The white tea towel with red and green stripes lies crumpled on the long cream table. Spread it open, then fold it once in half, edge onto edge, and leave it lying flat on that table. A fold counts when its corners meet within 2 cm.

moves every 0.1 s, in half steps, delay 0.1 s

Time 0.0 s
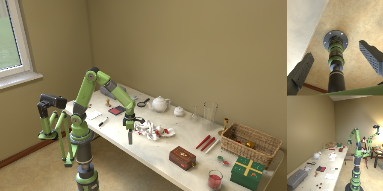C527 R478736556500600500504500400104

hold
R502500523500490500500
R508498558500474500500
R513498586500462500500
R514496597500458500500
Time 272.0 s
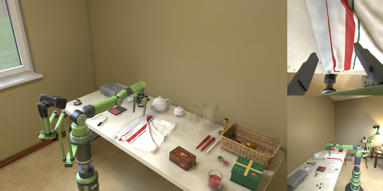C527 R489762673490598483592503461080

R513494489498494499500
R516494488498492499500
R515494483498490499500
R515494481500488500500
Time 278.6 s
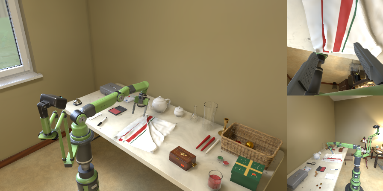C527 R488756657478591466596514476080

R498500493
R489502487
R477502477
R467502469502498499500
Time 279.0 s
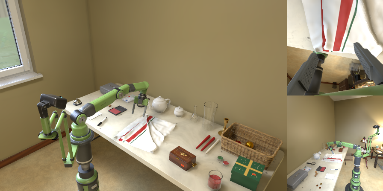C527 R486756655478591466596515476080

R461500459507496498500
R461498453510496494500
R462498449514494493500
R459498442517492490500
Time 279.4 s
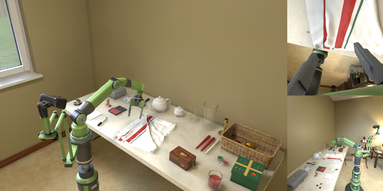C527 R478756646482594471597513480080

R450498429520492489500
R443498419522490487500
R437498415524490488500
R434498413524488488500
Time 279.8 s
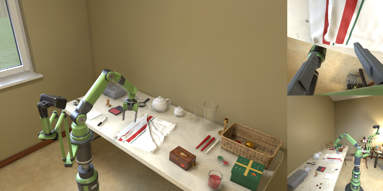C527 R469756633490598483599507487080

R431498416526488486500
R438498428524488488500
R464498457
hold
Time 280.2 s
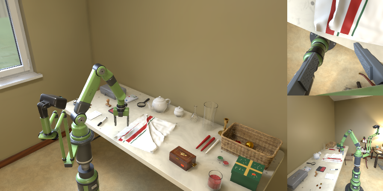C527 R457755618500600500600500495080

R499502498500500500500
R500502500
hold
R499502502498500499460
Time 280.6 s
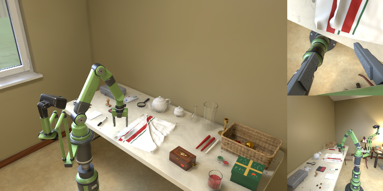C527 R456755617500600500600500495080

R499534512496500501460
R500574525492500500460
R502600533489500501460
R501606535489500501464
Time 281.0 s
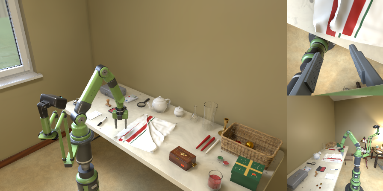C527 R456767621500600495600500495046

R501598529490500499500
R499586520492498500500
R499574512
R500564506
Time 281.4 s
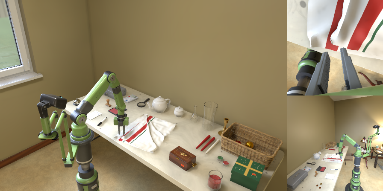C527 R456784626499599489600500495024

R501550502
R500538500500500500492
R504524499
R506512500501500498486
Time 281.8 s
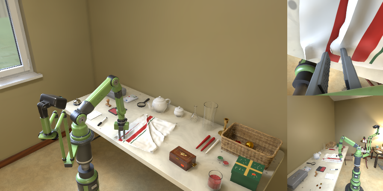C527 R457794626499599489600500495016

R510504501
R509504498500500500495
R511504499
R511504499
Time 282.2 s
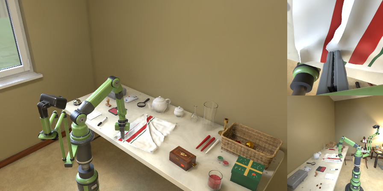C527 R458795626500599489600500495000

hold
hold
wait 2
R502486501500500500540
R502472501500502500540
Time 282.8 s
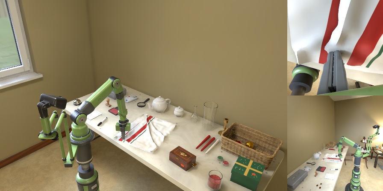C527 R459795626500599489600500495000

R501462502502506501540
R499460502504512499540
R500466500506520500540
R498472499508526500527
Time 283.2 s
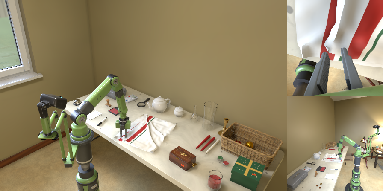C527 R459787626499600491599500490040

R500476500510530501500
R502478501511528499500
R501486498506518500500
hold
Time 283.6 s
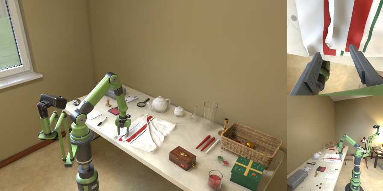C527 R460783626499600498596501471060

R500500500500502500500
hold
hold
hold
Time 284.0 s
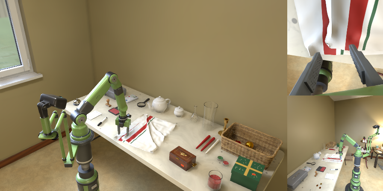C527 R460782626499600499595501469060

R474508497493512502476
R448516495486522505500
R436522494481528508500
R439522496484526506500
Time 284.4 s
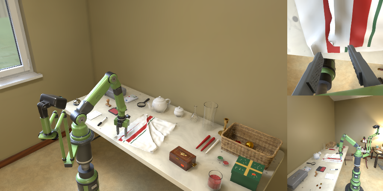C527 R453784625496600493592501461041

R457522497488518505500
R478524498493510502500
R494524500
R498526501
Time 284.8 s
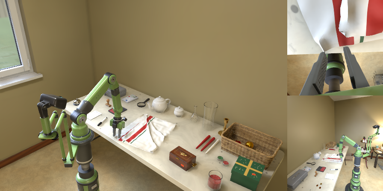C527 R446789625492599486587500450036

R499526502
R500524500
R502514501
R502502501
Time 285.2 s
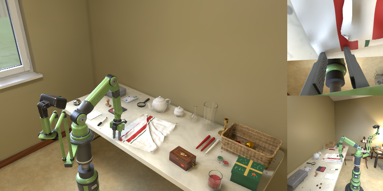C527 R446794625492599486587500450035

R506486502502502499500
R515468506505502497500
R537464518510506494500
R558470530513510491500
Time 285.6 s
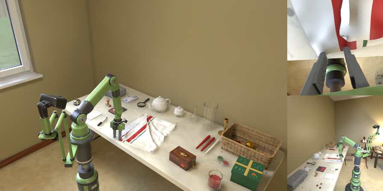C527 R448790626493599489586500449036

R571476537515514489500
R569478537515514489500
R545486524512508493500
hold
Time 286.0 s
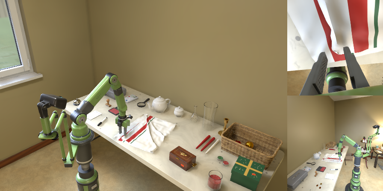C527 R461785633499600499581500442036

hold
hold
R501510498498500501500
R501520498
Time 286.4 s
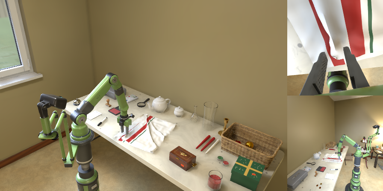C527 R462785633500600500581500442036

R501532498498500501500
R498536499498500501500
R500534500
R500528500500500500492
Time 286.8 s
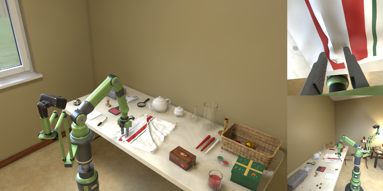C527 R462791633499600498581500442036

R502518499
R505508497500500500485
R507504496
R508504494500500500490
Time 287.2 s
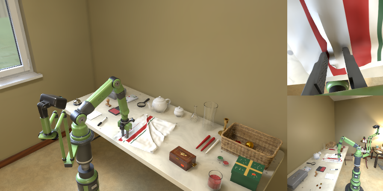C527 R462794633499600498581500442027

R508504494500500500490
R508504494500500500491
R507502496
R507502496500500500495
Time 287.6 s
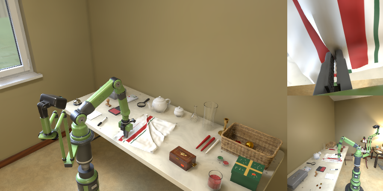C527 R464795632499600498581500442007

R507504496
R506504493
hold
hold
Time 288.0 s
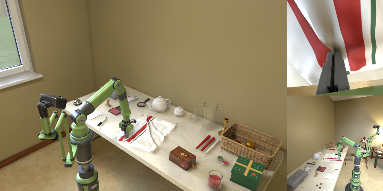C527 R465795631499600498581500442002

R500502500
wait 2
R509480496501500498500
R519458490502500499500
R522442487502500499500
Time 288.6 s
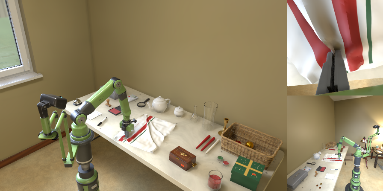C527 R467791630500600499581500442002

R520444489
R512464493
R507486498500500500500
hold
